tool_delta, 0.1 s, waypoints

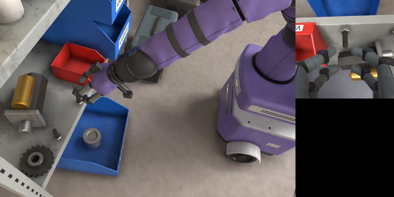R -125 578 399, -65 74 17, -25 0 -97, 24, tips 18 -22 147, 18 19 146, -18 19 146, -18 -19 146. Camera 677, 10 83 54, 99 -12 0

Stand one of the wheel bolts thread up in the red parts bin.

R499501540500500500501t500502500i500501500m500501500r500499500
